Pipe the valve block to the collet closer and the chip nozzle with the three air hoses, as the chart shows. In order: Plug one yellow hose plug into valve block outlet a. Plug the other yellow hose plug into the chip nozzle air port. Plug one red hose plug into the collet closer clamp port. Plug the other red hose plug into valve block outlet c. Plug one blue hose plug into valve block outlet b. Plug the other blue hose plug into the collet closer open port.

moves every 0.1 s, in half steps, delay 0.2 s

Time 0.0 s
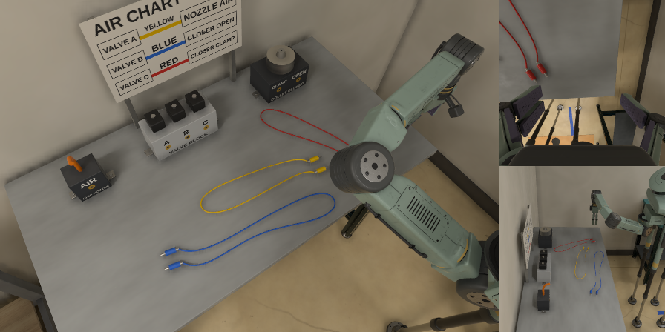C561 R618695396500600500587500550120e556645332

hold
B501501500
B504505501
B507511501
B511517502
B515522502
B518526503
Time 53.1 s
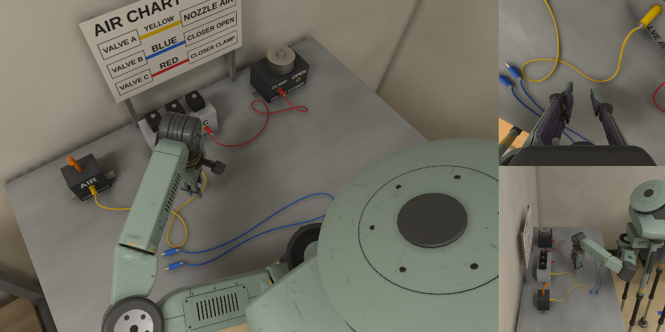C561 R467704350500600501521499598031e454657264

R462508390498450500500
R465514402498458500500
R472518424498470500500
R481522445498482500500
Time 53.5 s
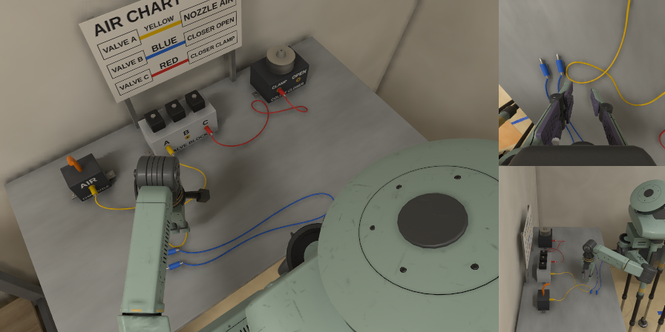C561 R459705326499600501483499599031e466659239

R488518468
R492514481
R497508492500500500500
R498502498
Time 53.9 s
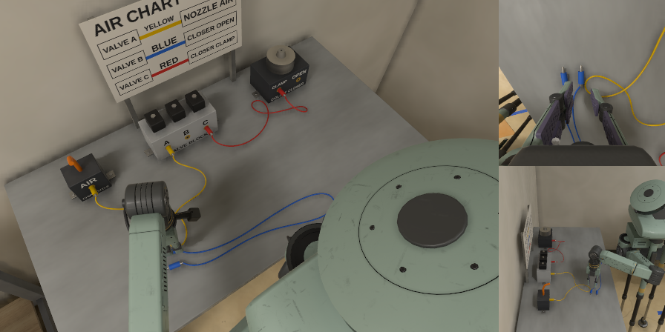C561 R455709316500600500472500596031e474663229

hold
hold
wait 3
R500520502500500500496
R499540504
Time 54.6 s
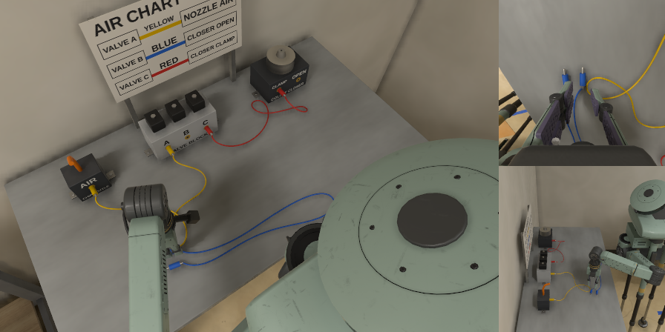C561 R455709315500600500472500596031e474664228

R499550504
R500546500
R500534500
R500522498
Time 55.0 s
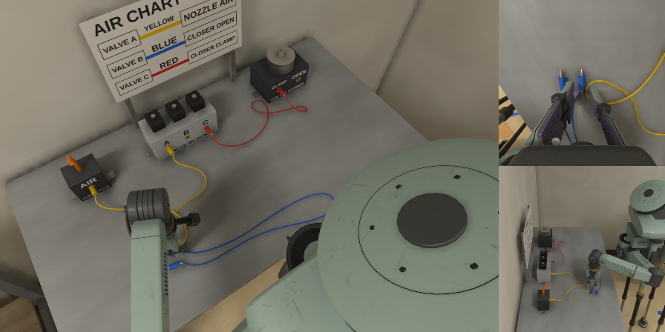C561 R455716316500600500472500596027e474667228

R500510500
hold
hold
R500500500500498500480
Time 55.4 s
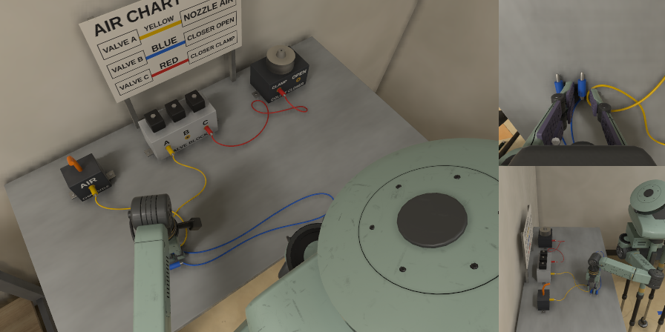C561 R455721316500600500472500596027e473669228

hold
R500500500500500500500
hold
hold
hold
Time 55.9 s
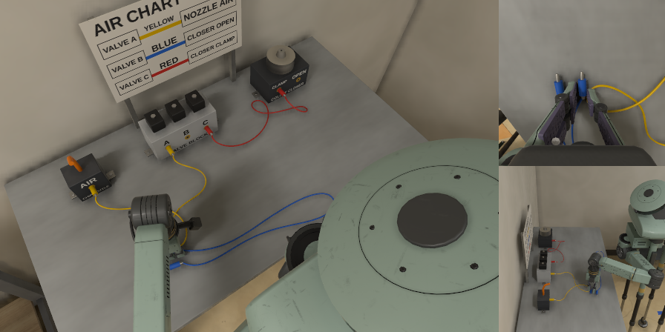C561 R455721316500600500471500596014e473669228

hold
hold
hold
hold
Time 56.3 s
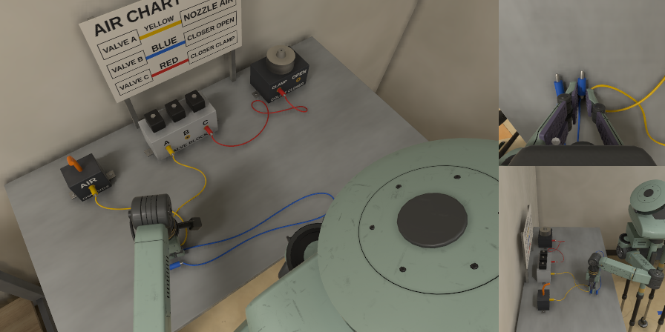C561 R455721316500600500471500596013e473669228

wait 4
R500480500
R499456504500502500500
R505436521500512500500
R512432544500526500500
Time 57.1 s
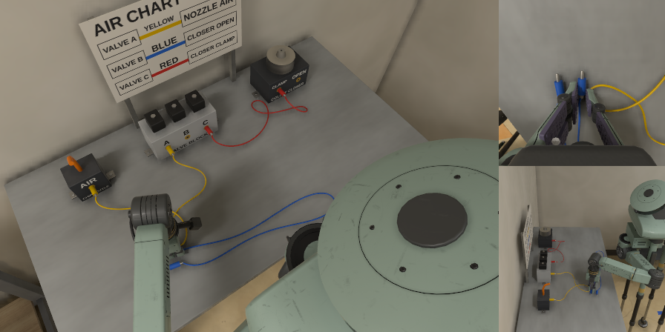C561 R455720316500600500471500596013e473669228

R522448580498546500500
R528470607498560500500
R533490617500568500500
R536498620502570500500e438492617
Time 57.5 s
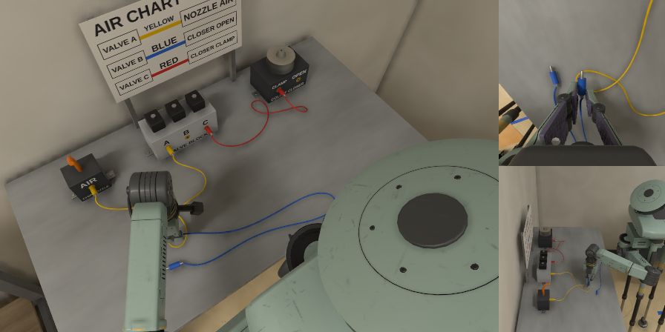C561 R457707325500600500490500599013e467662237

R536502624502572500500
R534502624502570500500
R529504617502566500500
R526504608502560500500
